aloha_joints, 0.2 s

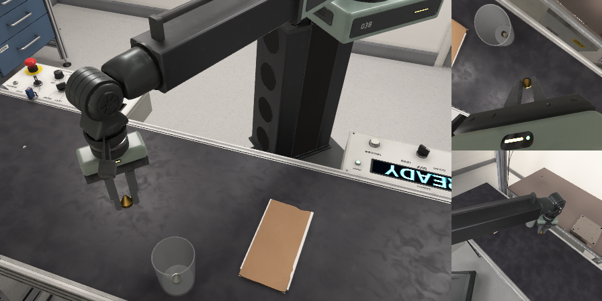R joints 69 336 0 -90 -69, 359 -799 926, 0 0 -100, 0 -100 0, 24. Torso joints 682. Camera 883 -828 1545, -64 30 -71, 43 90 -1
[1.201, 0.336, 0.000, -1.569, -1.202, 0.21, 0.682]

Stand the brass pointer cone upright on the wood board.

[1.193, 0.332, 0.000, -1.569, -1.194, 0.12, 0.683]
